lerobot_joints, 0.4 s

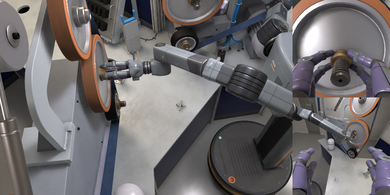R joints 122 129 -77 124 -41 77 -132, 363 -369 1403, 69 63 -36, 70 -70 13, 151, tips 22 -87 176, 22 87 176, -22 87 176, -22 -87 176. L joints 127 -8 -131 72 -142 55 -33, 874 -132 1272, 100 -3 0, -1 -50 -87, 36, tips 23 26 174, 22 -29 175, -22 -36 175, -22 35 175. Torso joints 664. Camera 669 640 2187, 3 -55 -83, -99 9 -9
{"right_j1.pos": 121.9, "right_j2.pos": 128.8, "right_j3.pos": -77.5, "right_j4.pos": 124.5, "right_j5.pos": -40.6, "right_j6.pos": 76.6, "right_j7.pos": -132.1, "right_grip.pos": 100, "right_thumb_x.pos": 22.1, "right_thumb_y.pos": -87.4, "right_thumb_z.pos": 176.0, "right_index_x.pos": 22.1, "right_index_y.pos": 87.2, "right_index_z.pos": 176.1, "right_middle_x.pos": -22.1, "right_middle_y.pos": 87.2, "right_middle_z.pos": 176.1, "right_ring_x.pos": -22.1, "right_ring_y.pos": -87.2, "right_ring_z.pos": 176.1, "left_j1.pos": 127.4, "left_j2.pos": -8.3, "left_j3.pos": -131.4, "left_j4.pos": 71.7, "left_j5.pos": -141.6, "left_j6.pos": 55.4, "left_j7.pos": -33.0, "left_grip.pos": 24, "left_thumb_x.pos": 23.4, "left_thumb_y.pos": 25.9, "left_thumb_z.pos": 173.5, "left_index_x.pos": 22.1, "left_index_y.pos": -28.8, "left_index_z.pos": 174.6, "left_middle_x.pos": -22.1, "left_middle_y.pos": -35.6, "left_middle_z.pos": 175.4, "left_ring_x.pos": -22.1, "left_ring_y.pos": 34.5, "left_ring_z.pos": 175.2, "t1.pos": 664.2}

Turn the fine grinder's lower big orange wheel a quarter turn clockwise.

{"right_j1.pos": 121.9, "right_j2.pos": 128.8, "right_j3.pos": -77.5, "right_j4.pos": 124.5, "right_j5.pos": -40.6, "right_j6.pos": 76.6, "right_j7.pos": -132.1, "right_grip.pos": 100, "right_thumb_x.pos": 22.1, "right_thumb_y.pos": -87.4, "right_thumb_z.pos": 176.0, "right_index_x.pos": 22.1, "right_index_y.pos": 87.2, "right_index_z.pos": 176.1, "right_middle_x.pos": -22.1, "right_middle_y.pos": 87.2, "right_middle_z.pos": 176.1, "right_ring_x.pos": -22.1, "right_ring_y.pos": -87.2, "right_ring_z.pos": 176.1, "left_j1.pos": 127.4, "left_j2.pos": -8.3, "left_j3.pos": -131.3, "left_j4.pos": 72.0, "left_j5.pos": -141.8, "left_j6.pos": 55.6, "left_j7.pos": -32.6, "left_grip.pos": 28, "left_thumb_x.pos": 23.4, "left_thumb_y.pos": 31.8, "left_thumb_z.pos": 174.1, "left_index_x.pos": 22.1, "left_index_y.pos": -33.7, "left_index_z.pos": 174.6, "left_middle_x.pos": -22.1, "left_middle_y.pos": -38.9, "left_middle_z.pos": 175.4, "left_ring_x.pos": -22.1, "left_ring_y.pos": 36.8, "left_ring_z.pos": 175.2, "t1.pos": 664.2}
